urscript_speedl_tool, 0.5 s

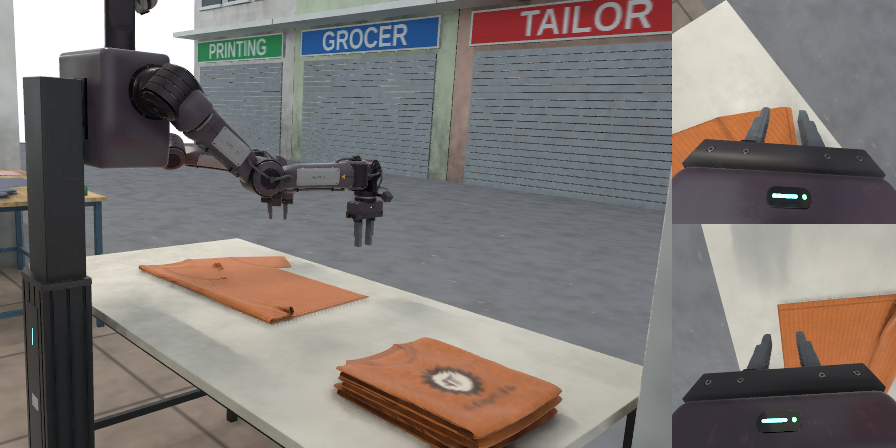R 96 358 1730, 0 100 0, -69 0 -72, 35. L -194 361 2154, -1 86 52, 100 0 1, 41. Base. Camera 524, 1 18 98, 100 -5 0

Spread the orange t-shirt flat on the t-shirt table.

speedl(in_tool([0.000, 0.000, 0.067, 0.00, 0.00, 0.00]), a=5) # right
rq_move(174) # right
speedl(in_tool([-0.035, 0.000, 0.056, 0.00, 0.00, 0.00]), a=5) # left
rq_move(161) # left
set_base([0.000, 0.000, 0.000])
